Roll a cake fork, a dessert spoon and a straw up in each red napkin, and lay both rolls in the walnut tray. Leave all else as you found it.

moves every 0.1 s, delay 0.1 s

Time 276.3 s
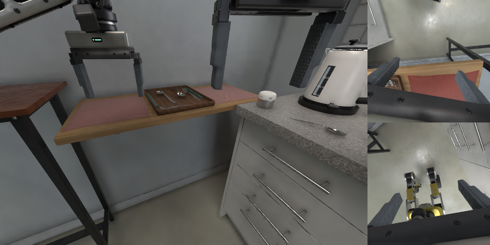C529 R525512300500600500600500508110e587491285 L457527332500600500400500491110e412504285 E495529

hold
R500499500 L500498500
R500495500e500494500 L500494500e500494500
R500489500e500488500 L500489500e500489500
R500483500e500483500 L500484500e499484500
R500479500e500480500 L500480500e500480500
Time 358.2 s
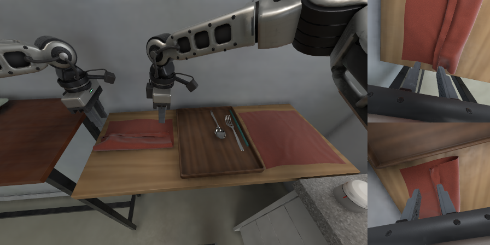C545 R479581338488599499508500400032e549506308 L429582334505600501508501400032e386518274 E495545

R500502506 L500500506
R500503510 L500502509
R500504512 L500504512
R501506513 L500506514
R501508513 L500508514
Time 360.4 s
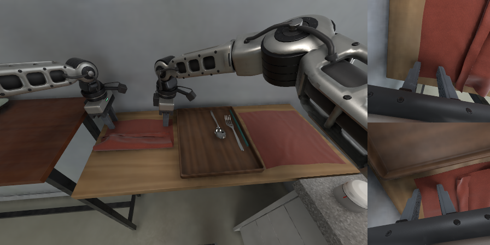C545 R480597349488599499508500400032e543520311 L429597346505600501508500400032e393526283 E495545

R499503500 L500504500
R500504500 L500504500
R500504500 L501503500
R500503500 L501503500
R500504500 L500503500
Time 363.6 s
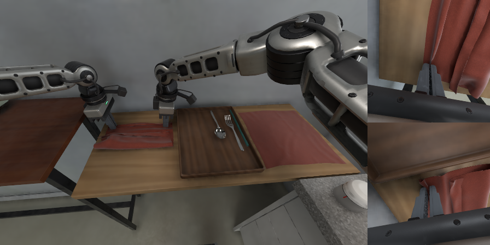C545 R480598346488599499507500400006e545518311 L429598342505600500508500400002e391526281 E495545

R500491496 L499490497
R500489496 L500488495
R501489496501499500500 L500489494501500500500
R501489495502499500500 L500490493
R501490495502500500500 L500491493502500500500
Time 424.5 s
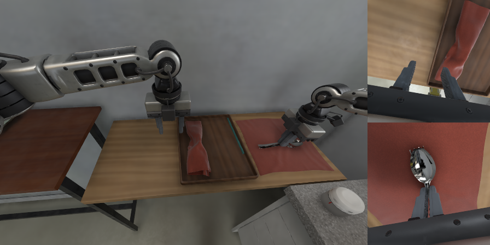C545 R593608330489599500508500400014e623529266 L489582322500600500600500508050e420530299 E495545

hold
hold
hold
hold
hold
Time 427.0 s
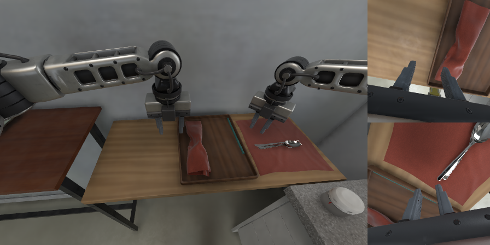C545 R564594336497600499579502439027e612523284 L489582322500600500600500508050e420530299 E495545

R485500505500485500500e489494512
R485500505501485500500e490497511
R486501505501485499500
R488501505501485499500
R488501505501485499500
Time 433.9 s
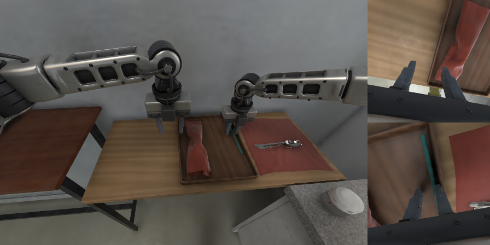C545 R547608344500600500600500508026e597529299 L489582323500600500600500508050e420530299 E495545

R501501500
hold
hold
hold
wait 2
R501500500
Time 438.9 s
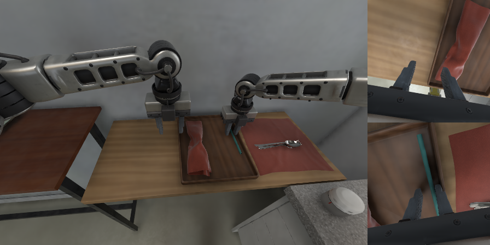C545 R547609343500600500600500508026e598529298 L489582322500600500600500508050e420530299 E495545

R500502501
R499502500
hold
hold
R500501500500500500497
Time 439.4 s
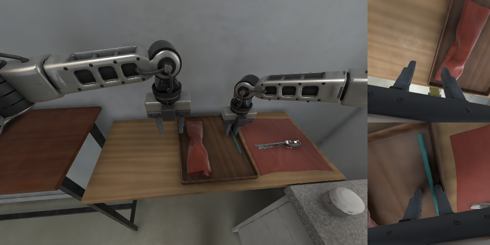C545 R547610344500600500600500508026e597530299 L489582322500600500600500508050e420530299 E495545

hold
R500500500500500500497
hold
R500500500500500500497
hold
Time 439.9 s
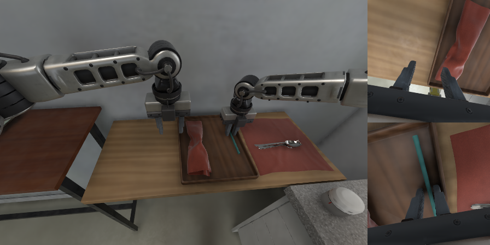C545 R547610344500600500600500508017e597530299 L489582322500600500600500508050e420530299 E495545

R500500500500500500497
hold
R500500500500500500497
hold
R500500500500500500497
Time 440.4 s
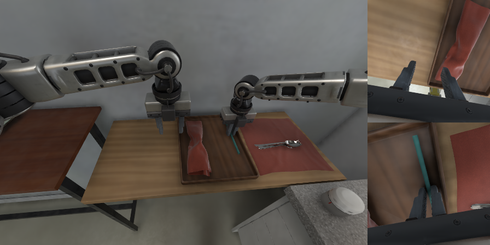C545 R547610344500600500600500508011e597530299 L489582322500600500600500508050e420530299 E495545

hold
R500500500500500500497
hold
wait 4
R500493499
R500485499
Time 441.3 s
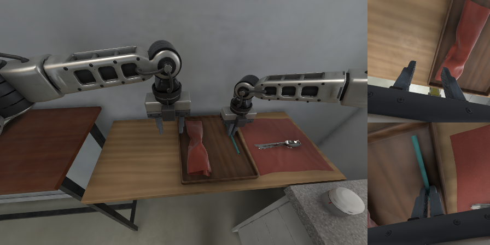C545 R547610343500600499600500508006e598529298 L489582322500600500600500508050e420530299 E495545

R502480500500502500500
R505479500500504500500
R511480499501509500500
R518483496500513500500
R523487495500515500500
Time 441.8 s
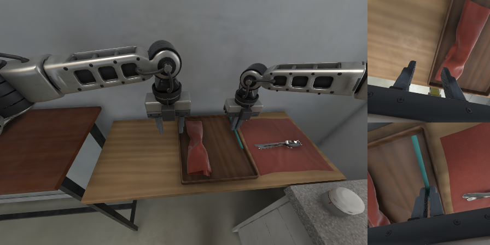C545 R551599343500600500600500498006e603525294 L489582322500600500600500508050e420530299 E495545

R524492494500515500500
R522495494500515500500
R520498493499515500500
R517500492499516500500
R515501492500516500500
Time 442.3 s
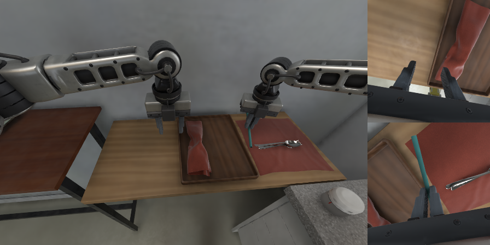C545 R563596340500600500595500470006e610525286 L489582322500600500600500508050e420530299 E495545

R515501492500515500500e509499489
R515500492500515500500e508496489
R513500492500515500500e507499490
R513501493500515500500
R514500493500515500500
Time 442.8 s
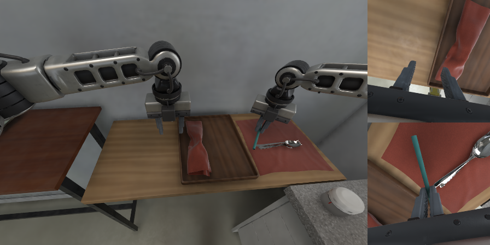C545 R570596335500600500582500443006e615525280 L489582322500600500600500508050e420530299 E495545

R514500492500515499500
R513501491500515499500
R513501490500515500500
R513502491500515500500
R513502492500516500500
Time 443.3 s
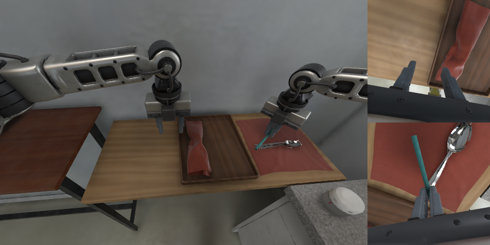C545 R578596330500600500563500422006e620526273 L489582322500600500600500508050e420530299 E495545

R513503492499516500500
R513503492500515500500
R513503492500515500500
R513503492500515500500
R514506493500515500500
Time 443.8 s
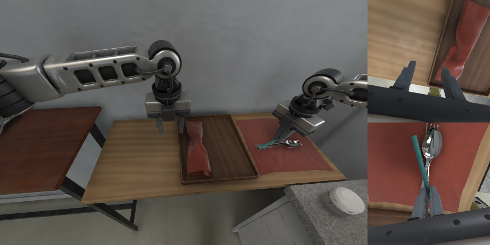C545 R585598326500600500537500407006e623528266 L489582322500600500600500508050e420530299 E495545

R514510493500515500500
R513513494500514500500
R511514494500512500500
R508511496500509500500
R506507498500506500500
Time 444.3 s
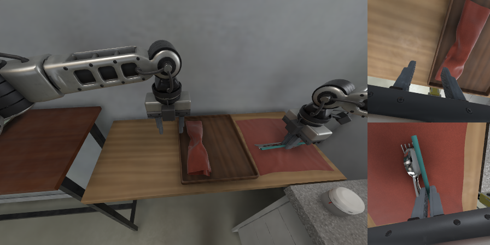C545 R592604323500600500512500401006e625530261 L489582322500600500600500508050e420530299 E495545

R503504499500503500500
R501501500
hold
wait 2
R500504502
R499509503
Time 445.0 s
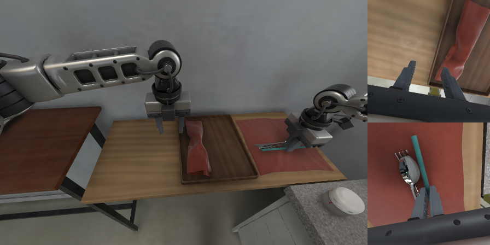C545 R593605323500600500508500400006e625530261 L489582322500600500600500508050e420530299 E495545

R499510503
R500509502
R500507501
R500504500
R499503500
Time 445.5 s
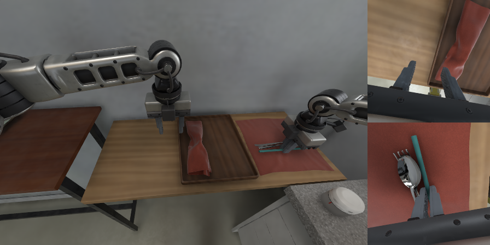C545 R593610324500600500508500400006e624531263 L489582322500600500600500508050e420530299 E495545

R499502500500500500506
hold
hold
R500500499
hold
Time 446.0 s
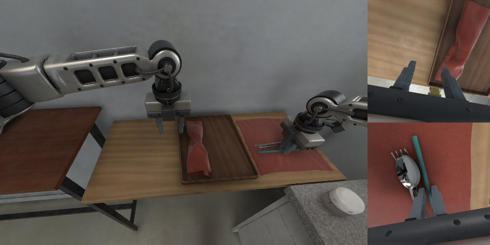C545 R592610324500600500508500400012e624531263 L489582322500600500600500508050e420530299 E495545

hold
hold
hold
R500494500
R500488499500501500504
R501481498
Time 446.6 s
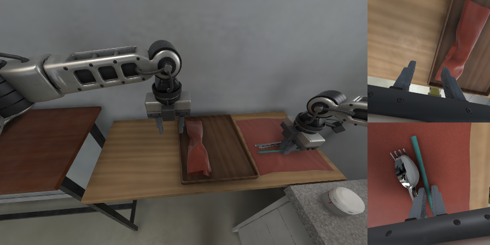C545 R592609323500600500508500400014e624531262 L489582322500600500600500508050e420530299 E495545

R505476496500500501508
R515477492
R524480490500500501503
R529486488499500502500
R530491488499500502503
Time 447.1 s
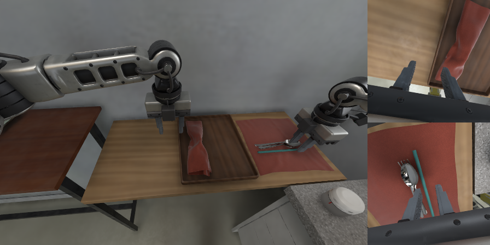C545 R600597320498600500508500400027e627531252 L489582322500600500600500508050e420530299 E495545

R530495488500500502500
R527496489
R521498491500501501500
R514500495
R508500498499500500500
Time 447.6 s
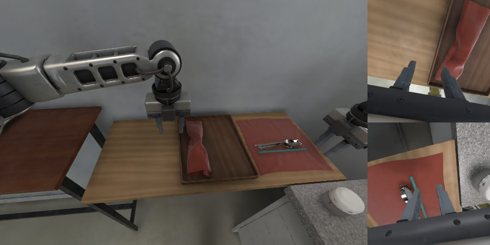C545 R614595314495600500507501400030e628533243 L489582322500600500600500508050e420530299 E495545

R502500499499500500505
R500500500500500500500
R500500500500500500497
hold
hold
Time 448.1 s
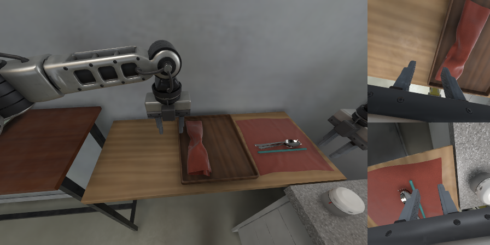C545 R615595314495600499507500400032e628533243 L489582322500600500600500508050e420530299 E495545

hold
R499500501 B500500499
R498500502500499500500 L501500500 B500500497
R498501502 L502500500 B501500495
R498501502 L503500500500501500500 B501500493
R497500503500499500500 L503500501 B501500491
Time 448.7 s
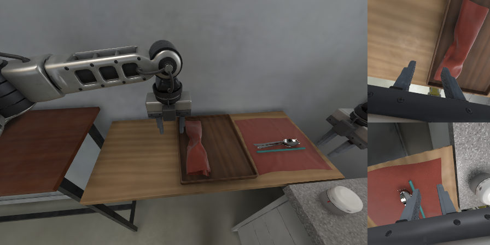C545 R614595314495600499508500400032e628532244 L489582322500600500600500507050e421530299 E495545

R496499504 L503500501500501500500 B501500489
R494500506500498500500 L503500500500501500500 B501500488
R493500508500497500500 L503500500 B501500486
R492500509500497500500 L503500500500501500500 B502500484
R491500509500498500500 L503500500 B502500482
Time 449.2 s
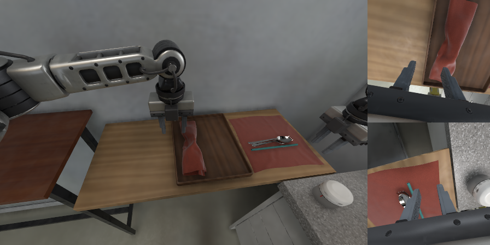C545 R611595318495600499512500401032e628532248 L491582323500600500600500506050e423530300 E495545

R489500510500497500500 L503500501 B502500481
R487500511500496500500 L502500500500501500500 B502500480
R486500512500496500500 L502500500 B502500479
R486500513500496500500 B502500478
R485500513500496500500e495496516 L502500500 B503500478
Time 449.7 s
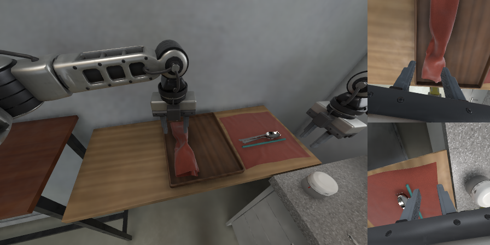C545 R604595324495600499519500402032e626530256 L492582323500600500600500504050e424530300 E495545

R484500513501496500500e495495516 B503500477
R483500514501496500500e494495517 B502500476
R483500513500495500500e492492519 L501500500 B502500476
R482499513500495500500e493494519 B503500477
R482499515500495500500e492496519 B503500477
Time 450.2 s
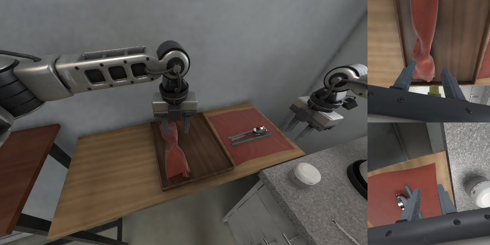C545 R594595332495600499527500404032e623527266 L493582323500600500600500504050e424530300 E495545

R481501514500495500500 B502500477
R481500512500495500500 B502500477
R482500511500496501500 B502500477
R482500512500496501500 L499501500 B502500478
R482500512500495500500 B502500480
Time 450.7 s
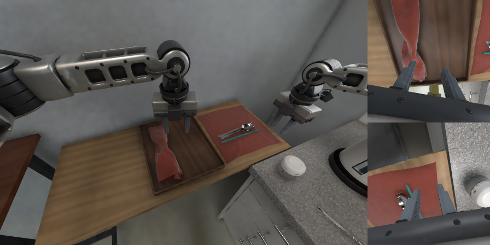C545 R584595338495600498535500407032e618526276 L493582323500600500600500504050e424530300 E495545

R481500511500495500500 L498500500 B502500481
R482500510500496500500 L497500500 B502500482
R484500509500496500500 B502500484
R485500508501496500500 L498500500500499500500 B502500486
R485500508501497500500 L497500500 B502500487
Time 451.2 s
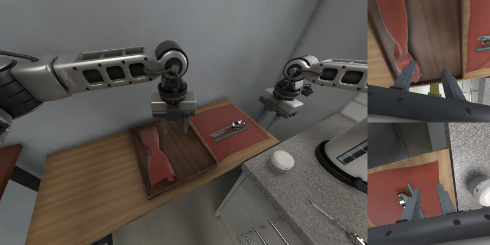C545 R575595344495600498543500410032e613525284 L492582323500600500600500505050e423530300 E495545

R487499507500497500500 B501500488
R489500505500497500500 L498500500500499500500 B501500490
R490500504500498500500 L497500499 B501500493
R491500504500498500500 L497500499500499500500 B500500495
R493500504e494496506 L497500500 B500500497
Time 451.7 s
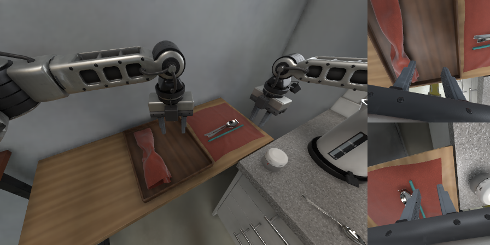C545 R569595347495600498548500412032e609525288 L490582323500600500600500506050e422530299 E495545

R499500500 L497499500500499500500
R504499496500501500500 L497499500 B502500499
R504500494 L498500500 B504500500
R501501493500500500500 L499500500 B507500500
R499501492 L498501500 B510500500
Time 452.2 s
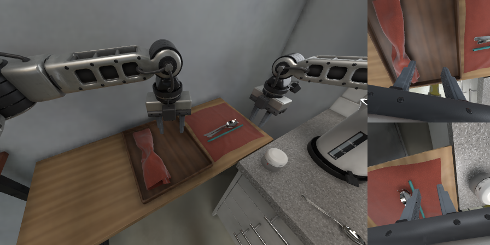C545 R569595345496600498547500412032e610524287 L489581323500600500600500507050e421530299 E495545

R499500489 B512500500
R501500487 L500500500500499500500 B513500500
R502500486 B514500500
R501500486 B514500500
R501500487 B513500500
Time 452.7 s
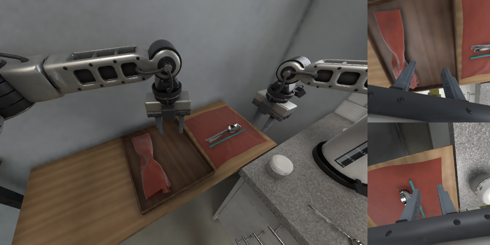C545 R569595338496600498547500412032e614524282 L489581322500600500600500508050e420530299 E495545

R501500488 B512500500
R501500489 L500500500 B511500500
R501500492 B509500500
R501500495 B505500500
R500500497
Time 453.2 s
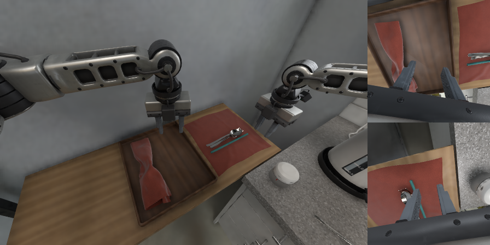C545 R570595333496600498547500412032e616525278 L489581322500600500600500508050e420530299 E495545

R500499498
hold
hold
hold
E487500
E463500
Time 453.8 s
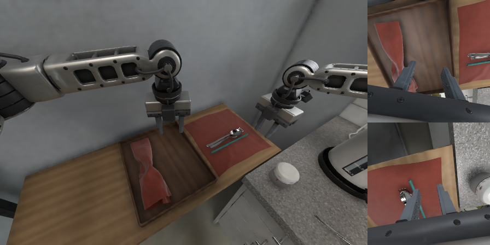C545 R570595333496600497548500412032e616525279 L488581322500600500600500508050e420530299 E495545

E440500
E434500
E450500
hold
hold
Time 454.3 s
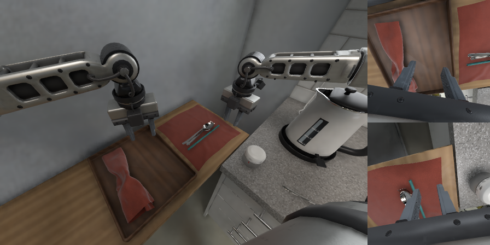C545 R540595348496600496569500428032e599525309 L464581316500600500594500535050e405530275 E479545

hold
hold
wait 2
R501500500 L502500500500502500500
R502501500 L505500500500505500503
R503502500 L510500500501508500500
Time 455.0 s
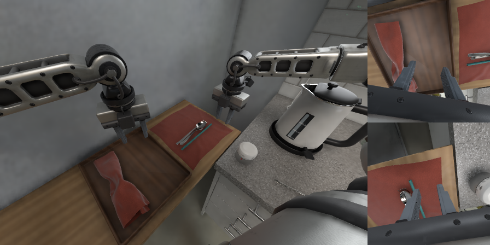C545 R537595349496600496571500430032e597525311 L463581315500600500594500535050e405530274 E478545

R503502500 L513501500501510499497
R504502500 L516502499501512499500
R504503500 L517503499502514500497
R503504500 L518504499502515500500
R503504501 L518504500501515499497
